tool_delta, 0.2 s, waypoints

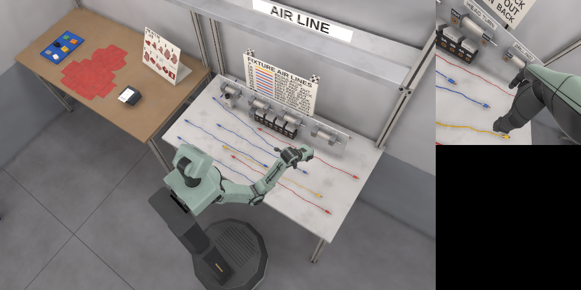R 222 1708 855, 5 100 -6, 72 0 69, 64, tips 20 -2 149, 20 110 150, 8 53 90, -13 48 80. Base. Camera 1925, -13 86 50, 99 15 0

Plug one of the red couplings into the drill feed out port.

R475522515499491498489t500510500i500495500m500500500r500500500 B500500500
